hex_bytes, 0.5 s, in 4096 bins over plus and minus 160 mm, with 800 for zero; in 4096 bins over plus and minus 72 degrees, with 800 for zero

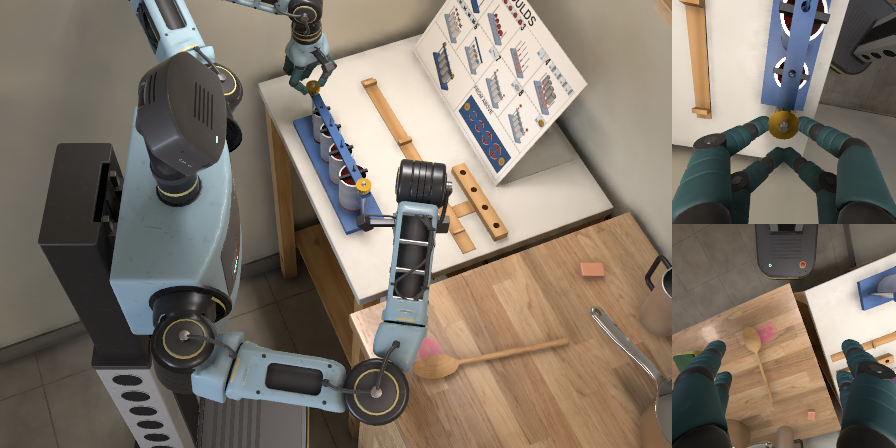R 128 1282 731, 0 100 0, -1 0 100, 112, tips 19 -66 131, 19 66 131, -19 66 131, -19 -66 131. L -53 1414 1237, 0 100 0, -85 0 -53, 23, tips 19 19 130, 19 -20 130, -19 -5 130, -19 5 130. Base. Camera 1550, 0 85 53, 100 0 0

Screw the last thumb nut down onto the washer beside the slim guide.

8008008008008008000008008008008008008008008008008008008008017F98007FE80083FEAF7FB9198868006428E580067F91F80098D92C800800800
